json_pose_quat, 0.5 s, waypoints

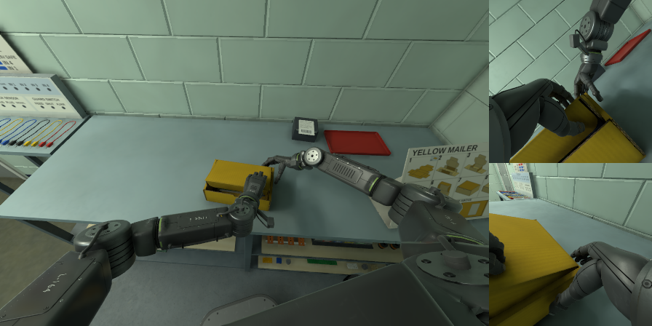R 547 -248 864, -10 58 -81, 99 17 -1, 81, tips 12 -10 103, 18 89 104, 3 89 105, -11 90 102, -23 88 85. L 467 -178 911, 45 -31 -84, -69 47 -55, 39, tips 13 -14 105, 18 -66 106, 3 -65 105, -11 -62 102, -23 -59 92. Base. Head -15 49. Camera 129 -23 1464, 63 -17 -76, -27 -96 0
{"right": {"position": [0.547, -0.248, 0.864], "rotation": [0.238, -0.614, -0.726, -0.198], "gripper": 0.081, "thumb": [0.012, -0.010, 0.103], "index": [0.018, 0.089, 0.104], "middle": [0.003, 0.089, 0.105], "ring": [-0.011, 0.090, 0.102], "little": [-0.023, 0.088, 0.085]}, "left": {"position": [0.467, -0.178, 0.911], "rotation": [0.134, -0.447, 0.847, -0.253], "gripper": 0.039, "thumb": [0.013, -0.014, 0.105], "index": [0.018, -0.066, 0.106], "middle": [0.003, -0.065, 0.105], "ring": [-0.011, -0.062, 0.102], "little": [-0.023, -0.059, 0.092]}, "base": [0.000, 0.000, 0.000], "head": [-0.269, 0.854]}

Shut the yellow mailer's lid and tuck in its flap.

{"right": {"position": [0.547, -0.248, 0.865], "thumb": [0.013, -0.011, 0.103], "middle": [0.003, 0.090, 0.105], "little": [-0.024, 0.089, 0.086]}, "left": {"position": [0.448, -0.166, 0.914], "rotation": [0.055, -0.453, 0.883, -0.107], "gripper": 0.056, "thumb": [0.012, -0.003, 0.105], "index": [0.018, -0.076, 0.105], "middle": [0.003, -0.076, 0.105], "ring": [-0.011, -0.075, 0.102], "little": [-0.023, -0.076, 0.092]}, "head": [-0.268, 0.854]}
